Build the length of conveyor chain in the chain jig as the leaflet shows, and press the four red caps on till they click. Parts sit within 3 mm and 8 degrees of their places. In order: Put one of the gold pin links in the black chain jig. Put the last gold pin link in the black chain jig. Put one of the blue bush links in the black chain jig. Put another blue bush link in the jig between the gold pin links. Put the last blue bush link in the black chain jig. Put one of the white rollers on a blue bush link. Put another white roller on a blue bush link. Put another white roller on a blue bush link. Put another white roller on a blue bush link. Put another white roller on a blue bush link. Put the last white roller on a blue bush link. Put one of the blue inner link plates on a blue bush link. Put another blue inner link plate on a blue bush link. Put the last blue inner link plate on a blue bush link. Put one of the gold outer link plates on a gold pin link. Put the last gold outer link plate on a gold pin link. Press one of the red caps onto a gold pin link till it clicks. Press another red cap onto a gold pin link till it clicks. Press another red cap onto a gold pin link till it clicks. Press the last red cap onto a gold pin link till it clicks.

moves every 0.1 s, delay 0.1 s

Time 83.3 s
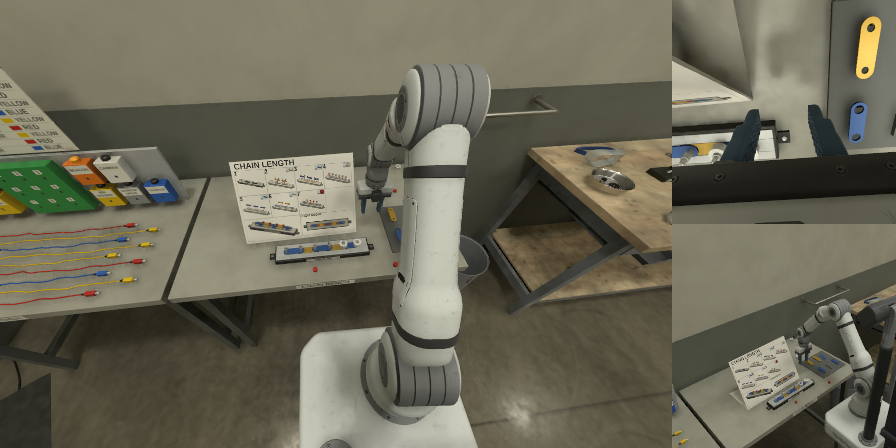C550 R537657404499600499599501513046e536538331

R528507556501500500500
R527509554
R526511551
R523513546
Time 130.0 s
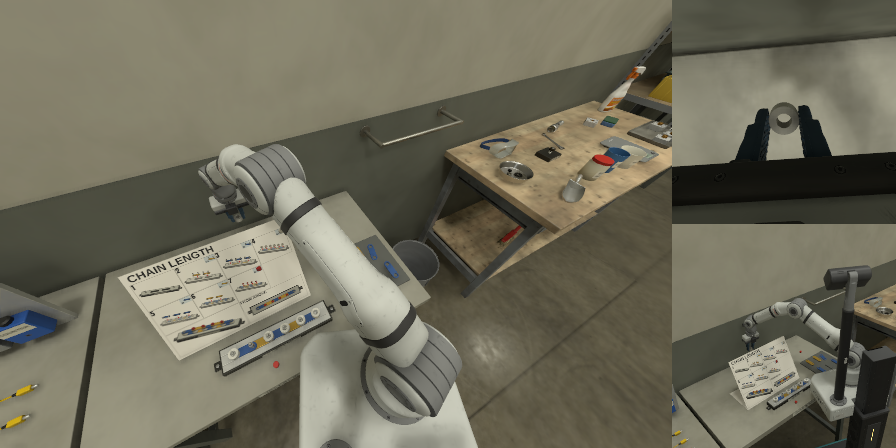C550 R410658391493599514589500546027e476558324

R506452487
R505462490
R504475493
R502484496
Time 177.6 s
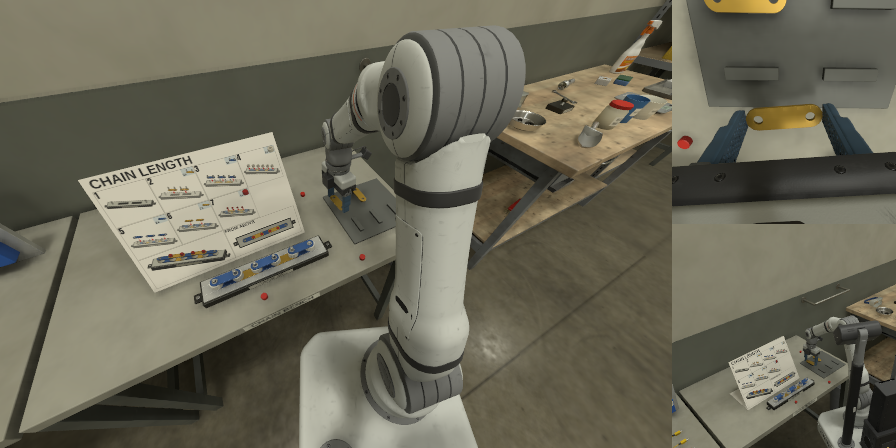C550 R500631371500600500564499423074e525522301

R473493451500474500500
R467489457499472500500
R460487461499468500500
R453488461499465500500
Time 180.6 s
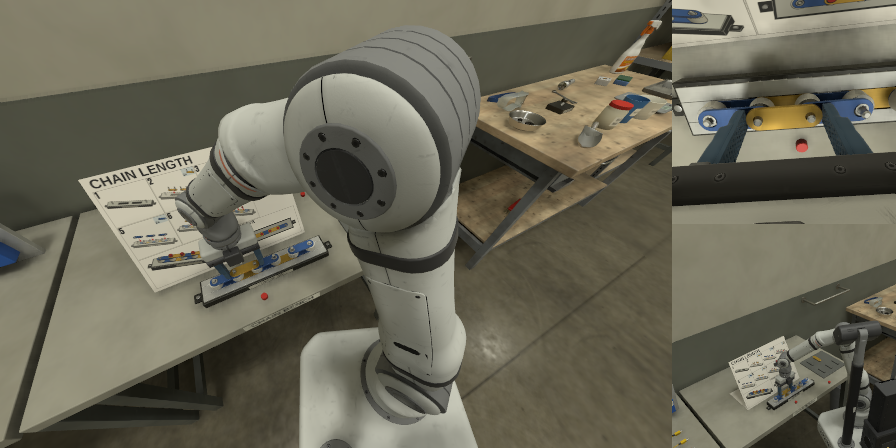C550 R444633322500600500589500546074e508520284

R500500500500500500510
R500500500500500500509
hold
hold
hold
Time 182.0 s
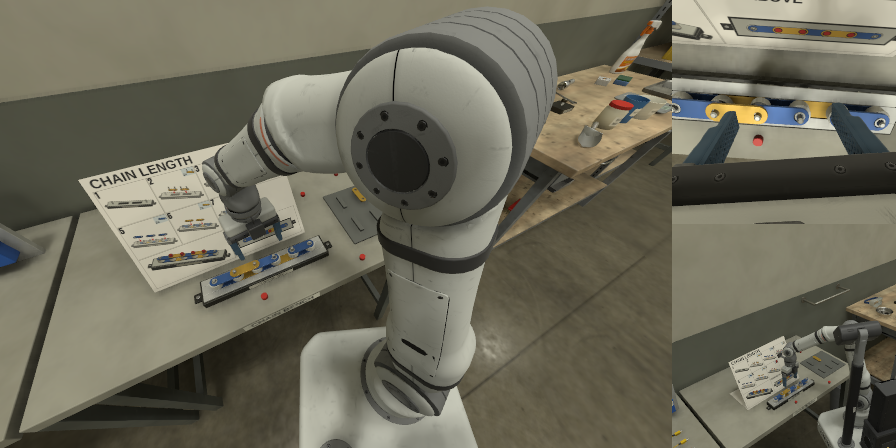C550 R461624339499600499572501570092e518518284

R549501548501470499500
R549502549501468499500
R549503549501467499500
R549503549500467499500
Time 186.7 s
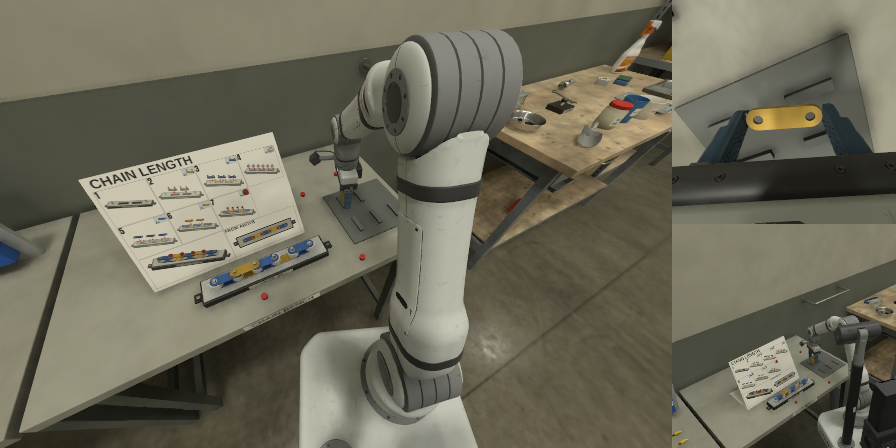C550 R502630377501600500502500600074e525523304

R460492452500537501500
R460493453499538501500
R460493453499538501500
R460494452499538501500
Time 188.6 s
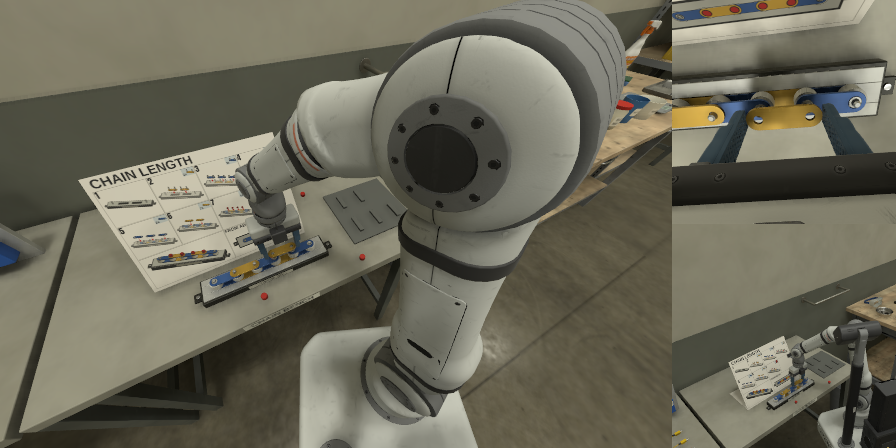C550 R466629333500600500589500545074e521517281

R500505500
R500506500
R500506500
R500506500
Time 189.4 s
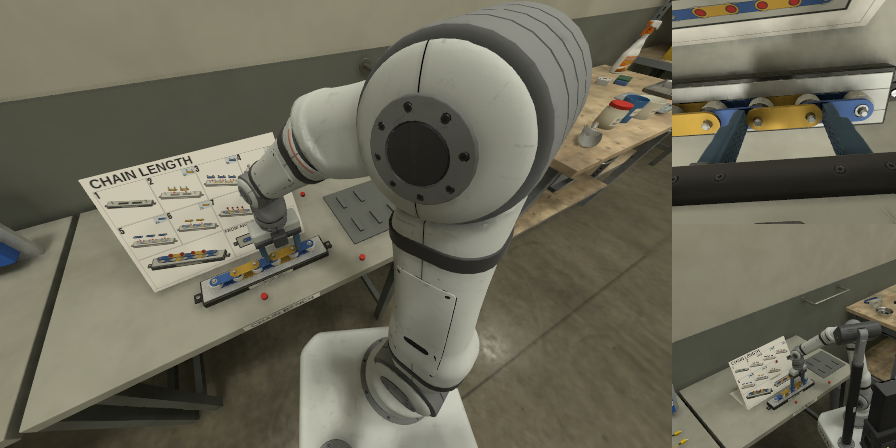C550 R466633333500600500589500546074e519518283

hold
R500500500500500500510
R500500500500500500509
hold
hold
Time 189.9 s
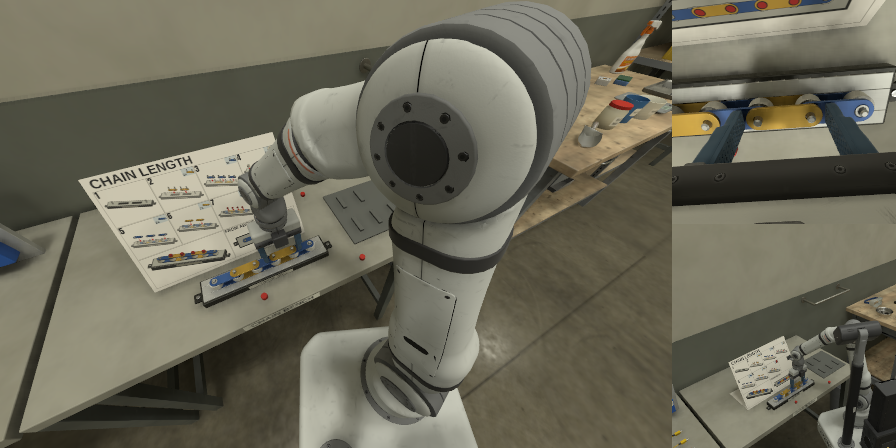C550 R466633333500600500589500546083e519518283

hold
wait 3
R500493500
R500486499500500500460
R499482497500500500460
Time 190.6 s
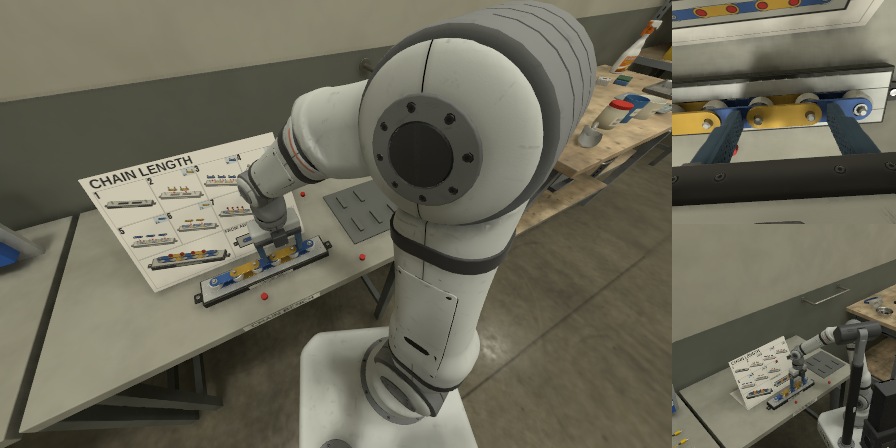C550 R466630333500600500589500546083e521517282

R498483494500500500460
R495489487
R492494479500500500460
R488501470
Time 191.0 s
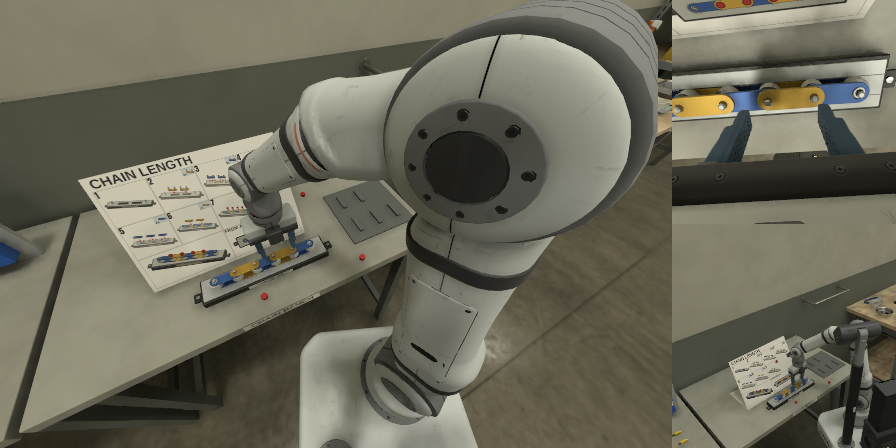C550 R463625327500600500589500546052e523517278

R485505465
R485509463
R486512465499501500500
R489514472
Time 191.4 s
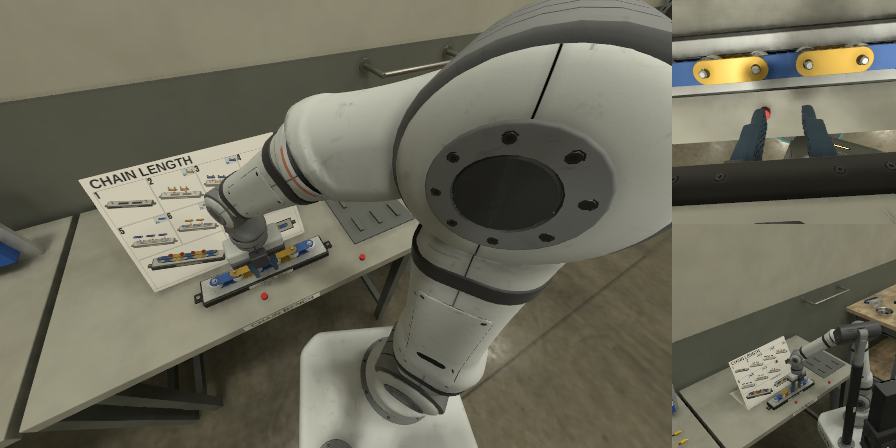C550 R458629314500600500589500546034e523516275

R491515479
R495513487
R498511494
R499506498
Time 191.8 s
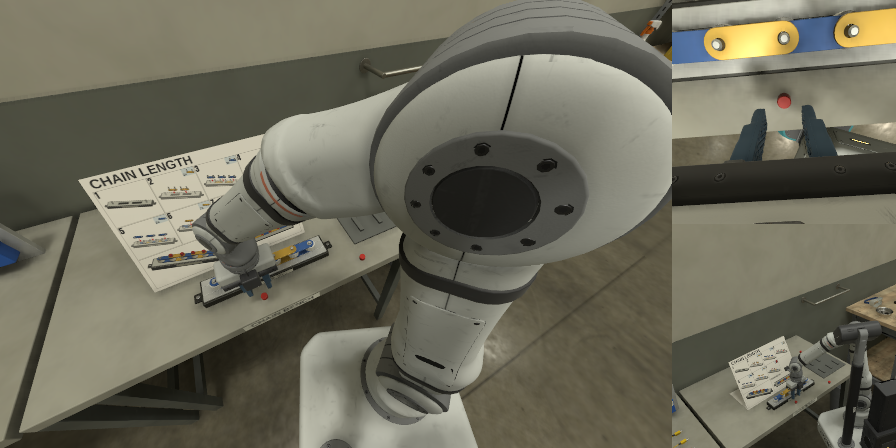C550 R456635308500600499589500545034e520517276

hold
R500500500
hold
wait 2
R501505500
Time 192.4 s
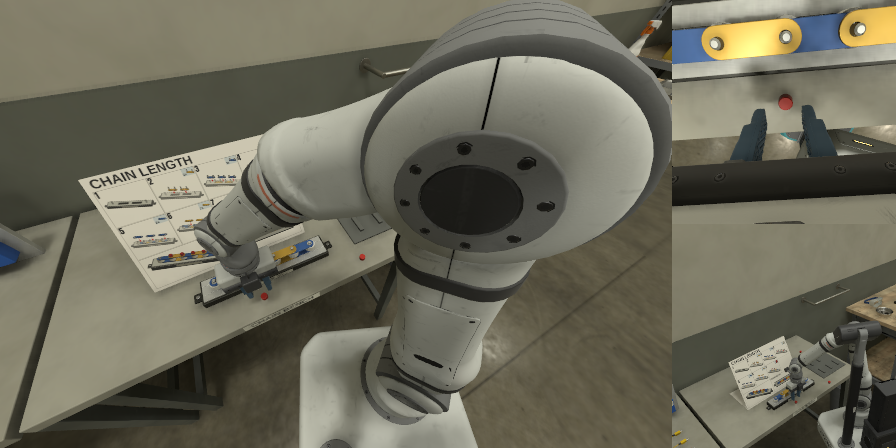C550 R456635308500600499589500545034e519517276

R502511501500500500491
R502518501
R501521501
R500518500
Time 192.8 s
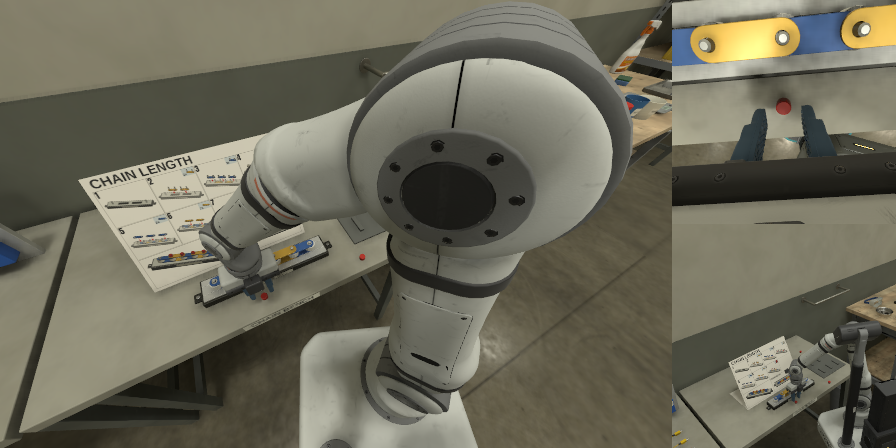C550 R456640308500600499589500545025e515518278

R500512500
hold
R500502500
R500500500
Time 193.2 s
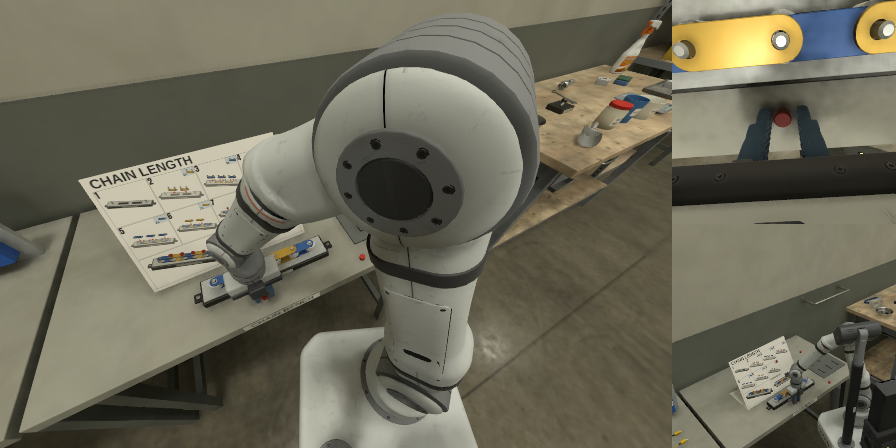C550 R456644308500600499589500545025e513519279

R500500500500500500484
hold
hold
hold
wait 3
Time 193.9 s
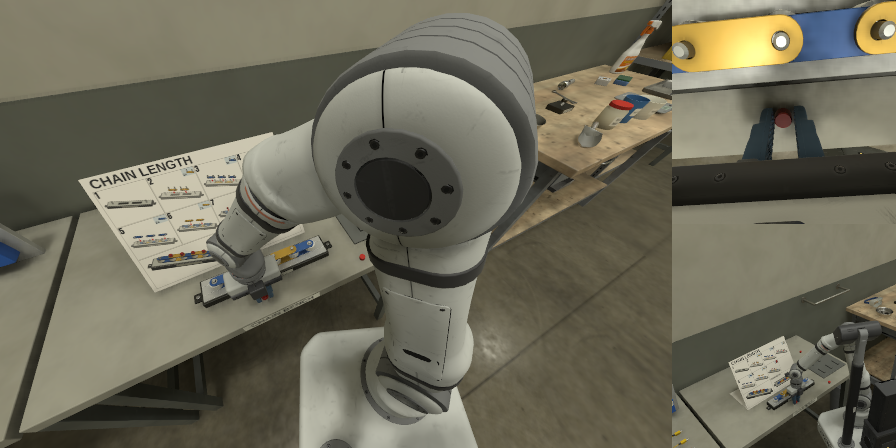C550 R456644308500600499589500545017e513519279

hold
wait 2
R500493500
R500486500
R500478500501500501500
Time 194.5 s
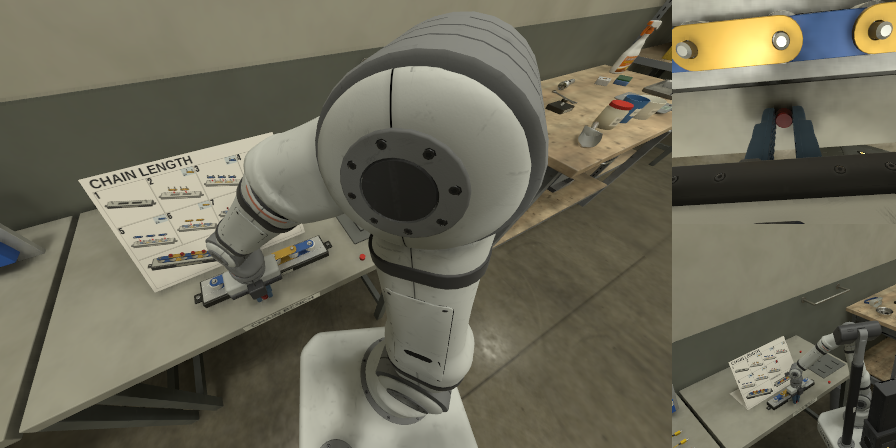C550 R456641308500600499589500545016e515518278

R499475500
R497474502500500500500
R494477504
R490481507
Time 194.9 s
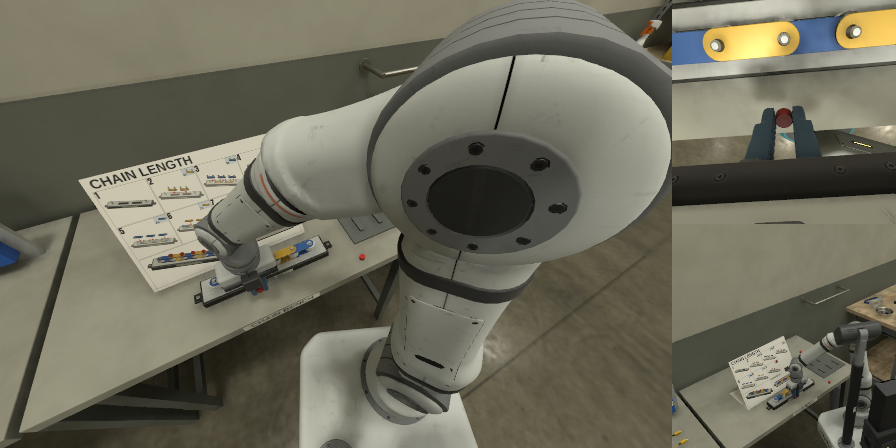C550 R455631309500600500589501546016e521517275

R486485510
R481488513
R478491515
R475493517
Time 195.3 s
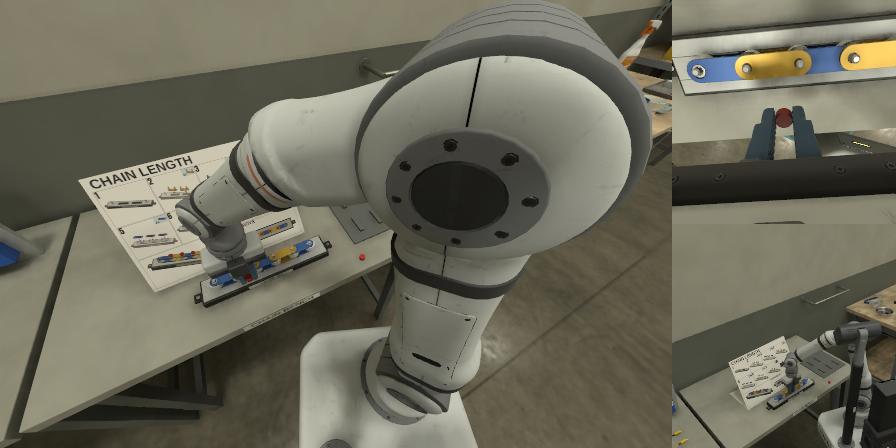C550 R448626314500600499589500545016e517518278

R473496518
R476500517
R481504513
R489506508
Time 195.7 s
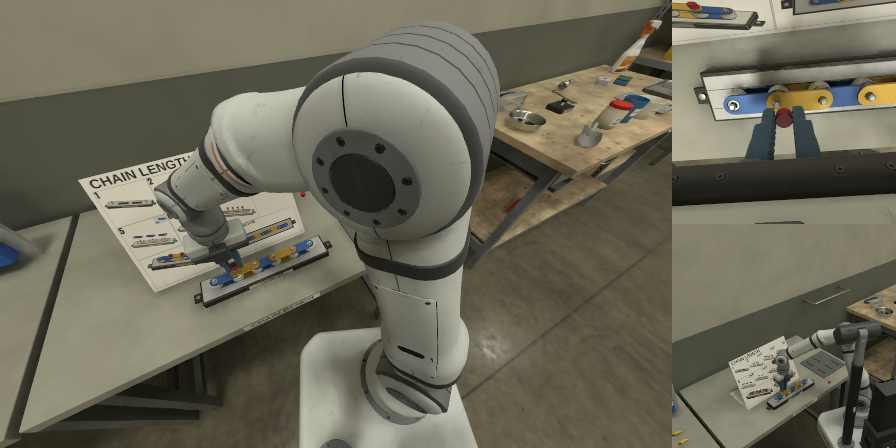C550 R438626320500600499589500546016e508520282

R494507504
R498505502
hold
hold
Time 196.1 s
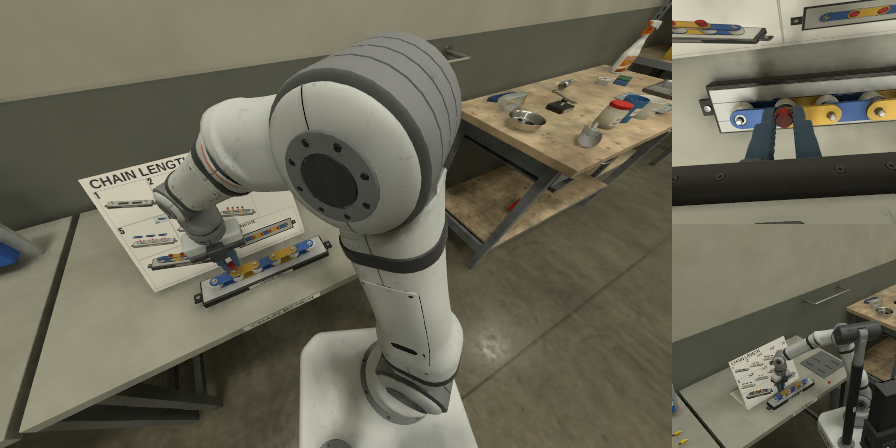C550 R437628321500600500589500546016e506521284

hold
hold
R501500498
R502500496
R502501495
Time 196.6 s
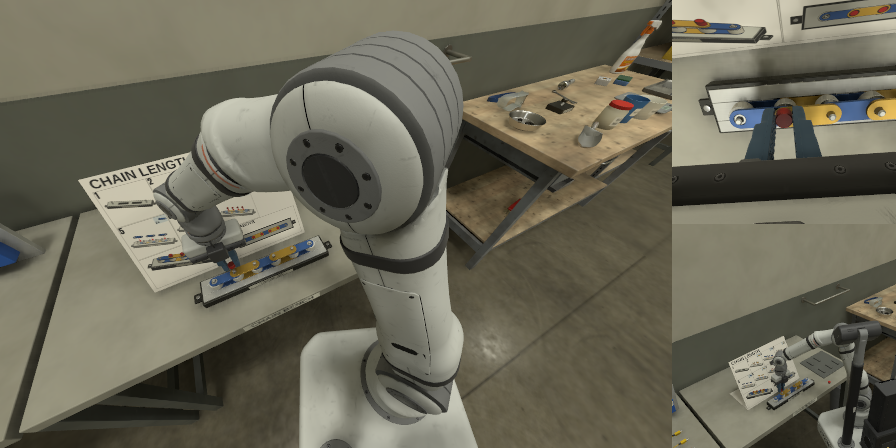C550 R437628320500600500589501545016e507521283

R503501495
R503502495
R502503497
R500505499
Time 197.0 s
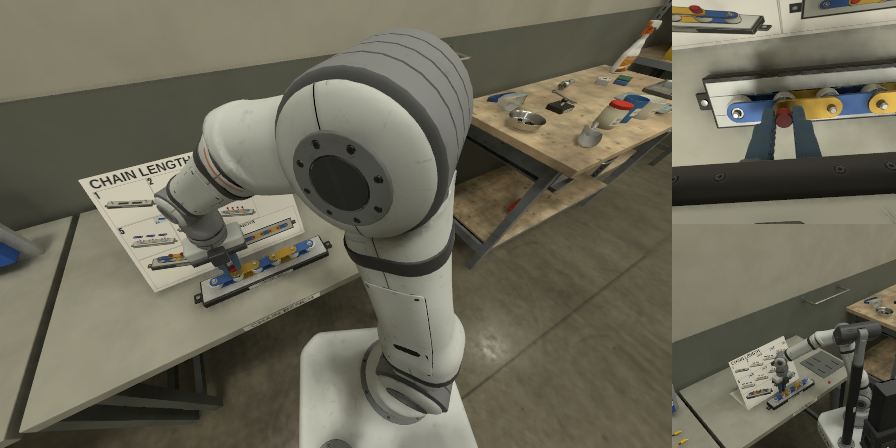C550 R438629319500600500589500546016e507521283

R500506500
R500505500
hold
hold
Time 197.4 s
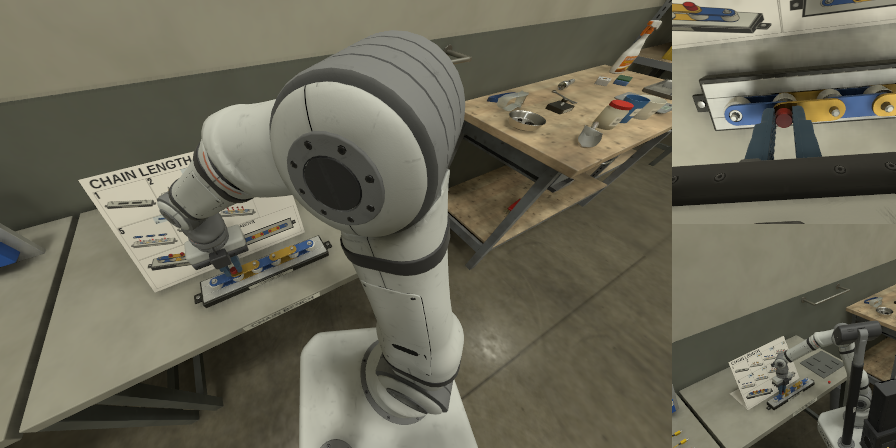C550 R438631319500600500589500546016e506521283

hold
R500501500
R500503500
R500504500
R500505500
R500505500500500499500
R500504500
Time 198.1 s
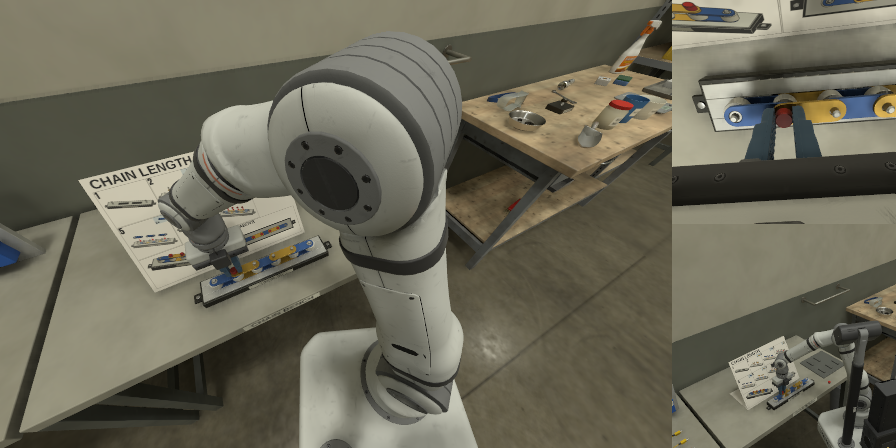C550 R438631319500600500589501545016e506521284

R500502500
R500500500
hold
hold
R500500500500500500510
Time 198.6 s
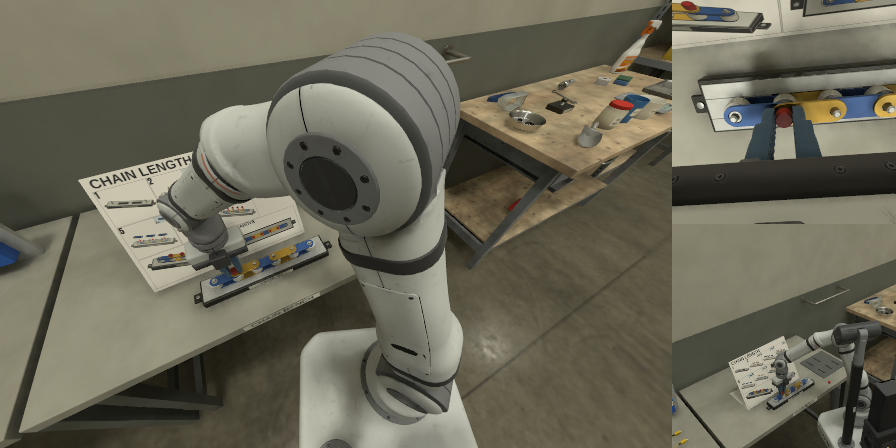C550 R438631319500600500589500546016e506521283

R500500500500500500509
hold
hold
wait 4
R500493500
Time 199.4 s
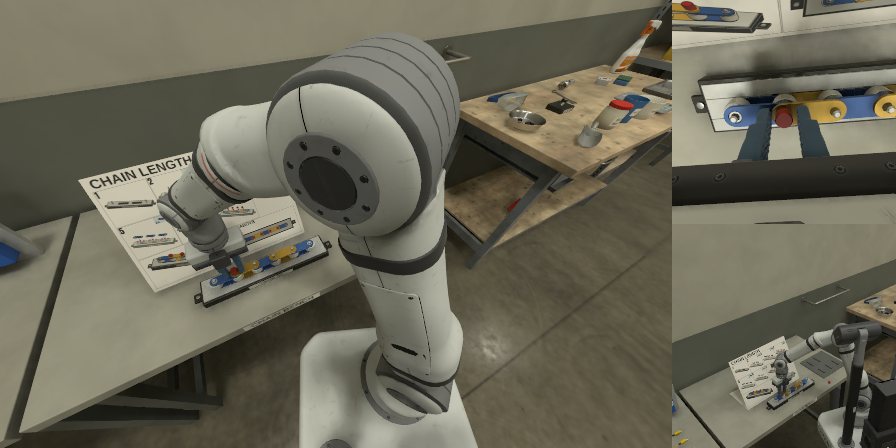C550 R438631319500600500589500546025e506521283

R503486500500500500509
R513483503
R526486506
R543491510
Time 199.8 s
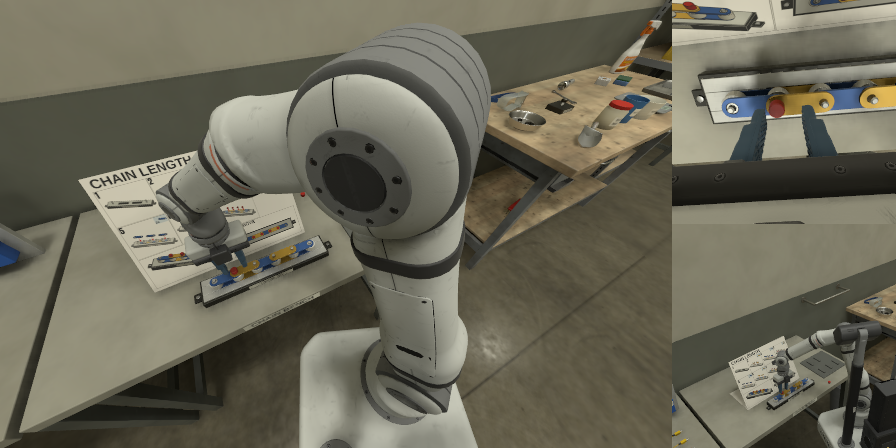C550 R445625320500600500589500546034e512519281

R557495512
R565499514
R567502514
R568505514
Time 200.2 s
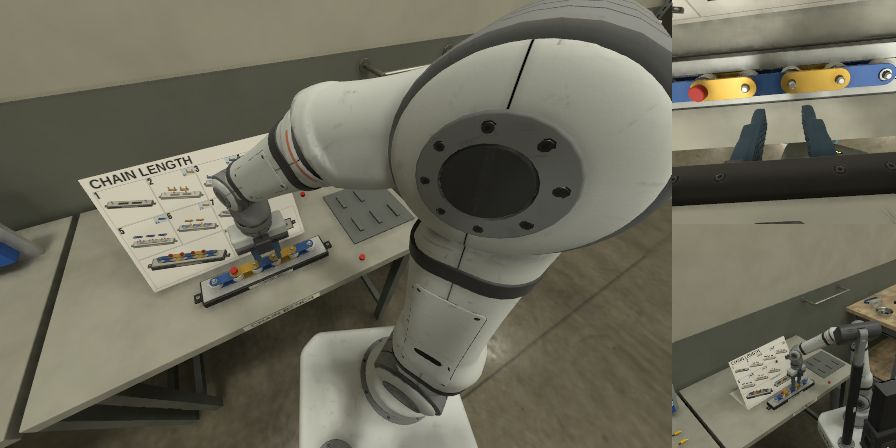C550 R467625325499600499589501546034e527516275

R568505515
R568506515
R568507515
R566509514
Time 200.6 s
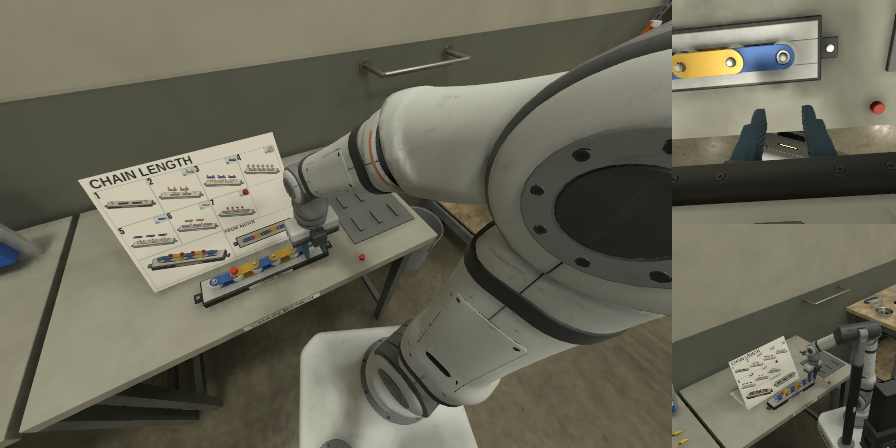C550 R495628331499600499589501545034e536515268

R562510514
R553512511
R542513509
R527513506
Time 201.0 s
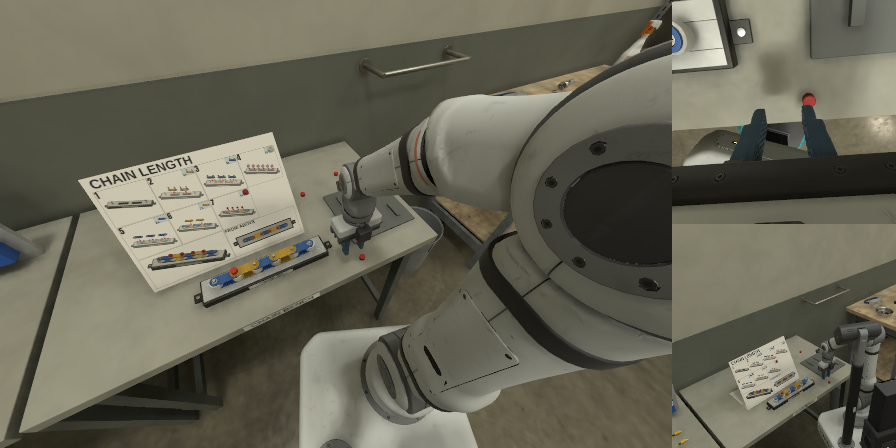C550 R518633336499600499589501545034e536515267

R515510504
R506506502
hold
hold
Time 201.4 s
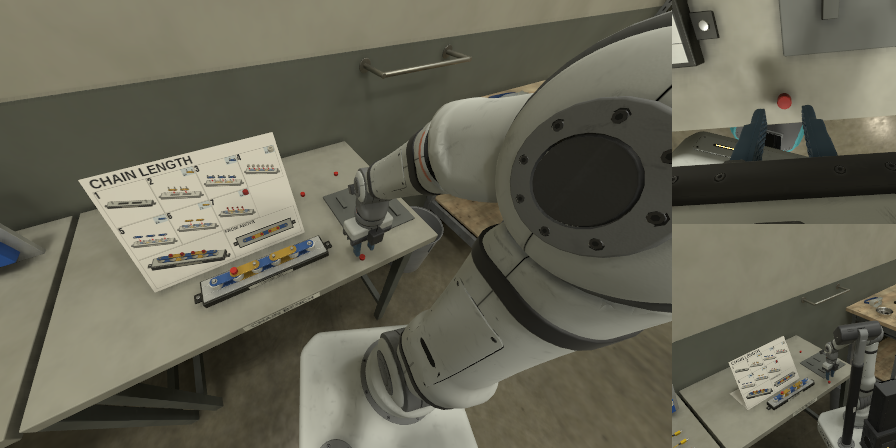C550 R520635337500600500589500546034e536515269

hold
hold
R500505500
R500511500500500500491
R500518500
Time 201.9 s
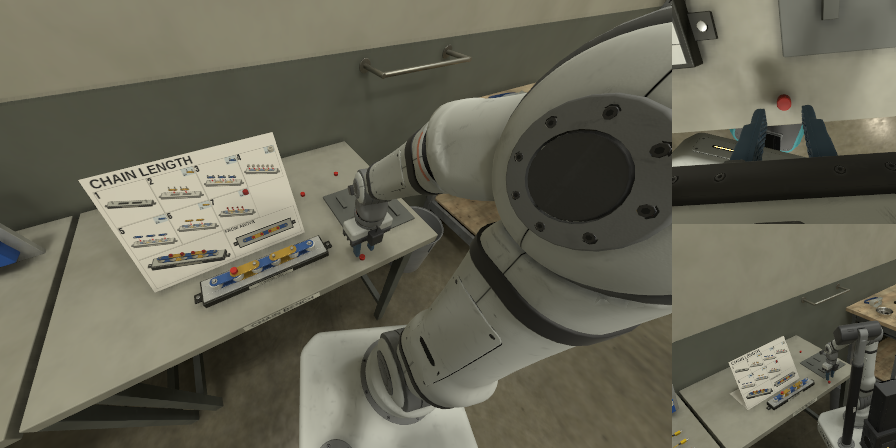C550 R520638337500600500589500546034e535515271

R500521500
R500518500
R500511500
R500505500
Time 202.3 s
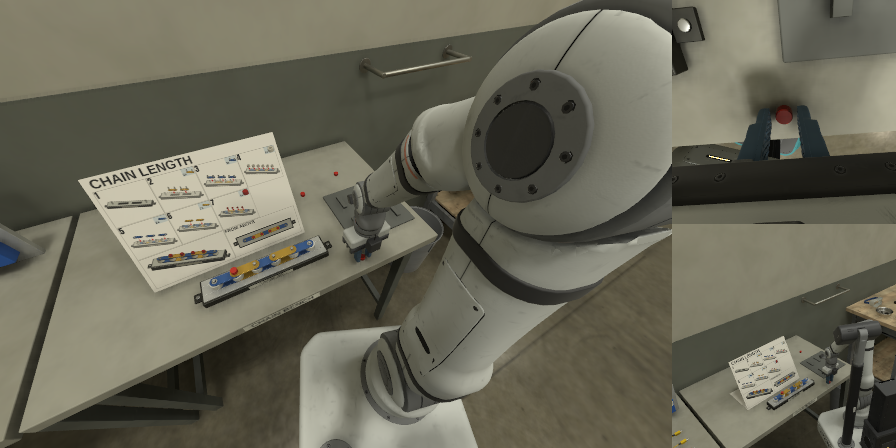C550 R520644337500600500589500545025e534516277

hold
hold
R500499500500500500484
hold
hold
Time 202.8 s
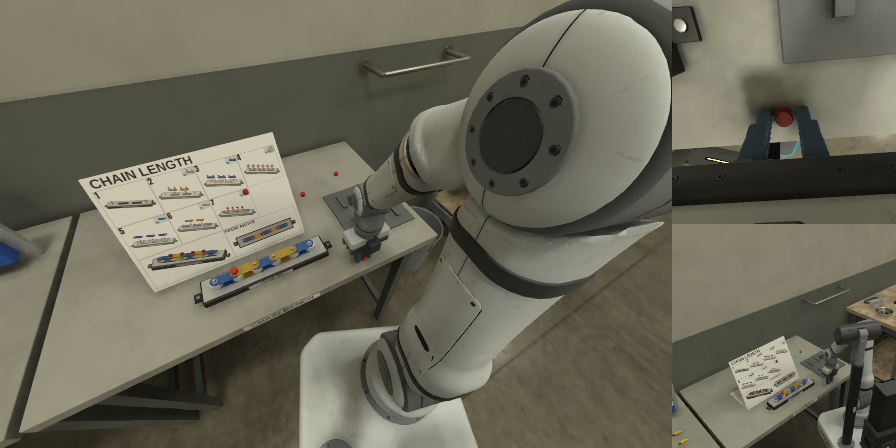C550 R520644337500600500589500545018e534516278

hold
hold
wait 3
R500492500
R500484500
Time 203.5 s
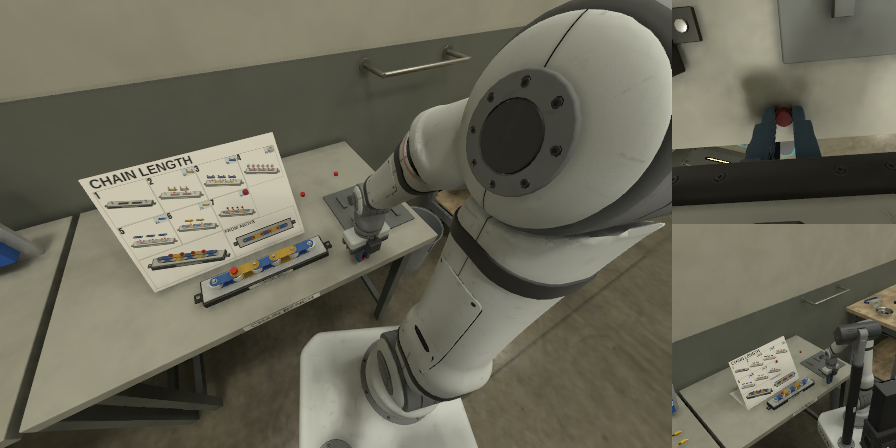C550 R520643337500600499589500545016e534516277

R498477500
R494476500
R482477499
R467478498
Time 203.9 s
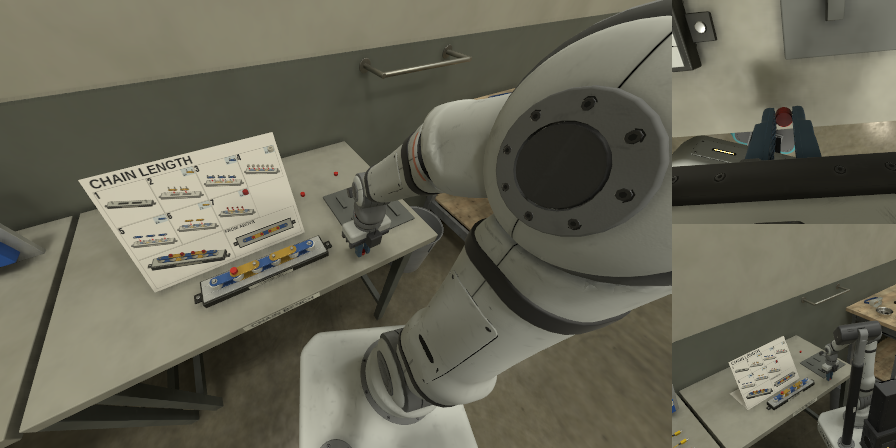C550 R518635337500600500589500545016e536515269

R451479497
R440480496
R435482496
R434484495
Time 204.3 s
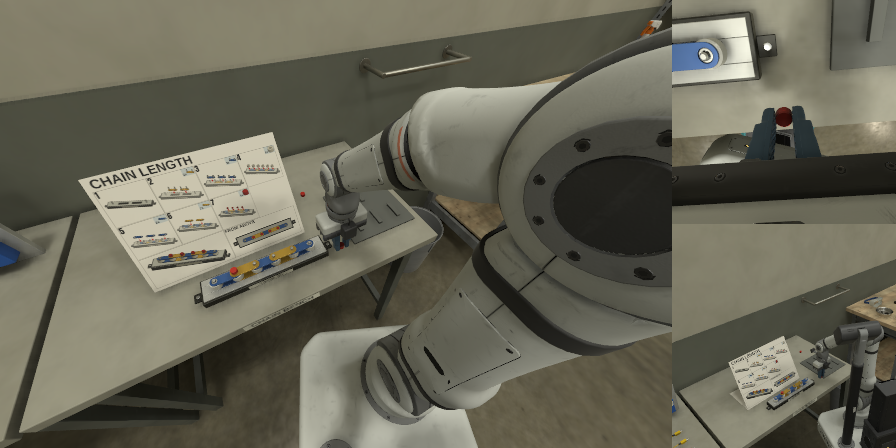C550 R495626335501600500589499545016e534515270

R436488496
R440491496
R447497497
R455502497
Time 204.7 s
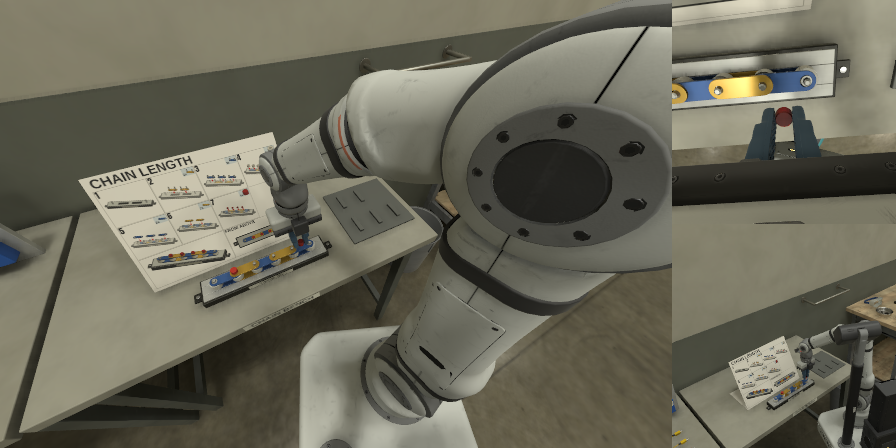C550 R471622334501600500589499546016e527516277

R466508497
R475512498
R486514499
R493513500
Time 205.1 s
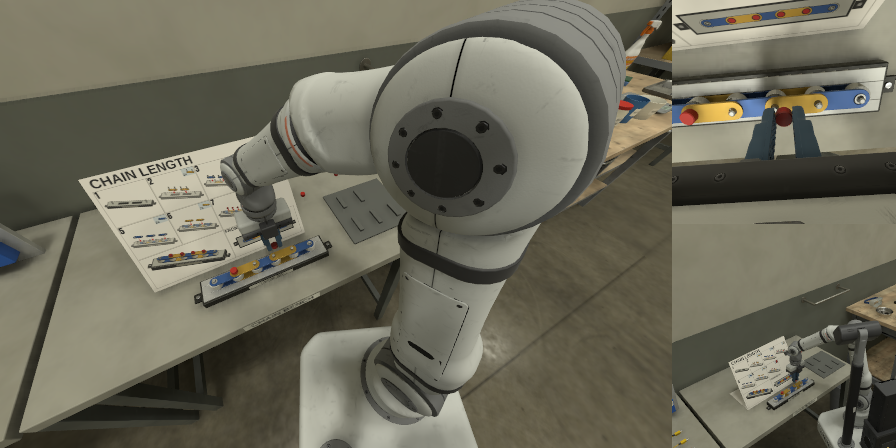C550 R460625333501600500589500546016e519518282

R498508500
hold
R500500500
hold
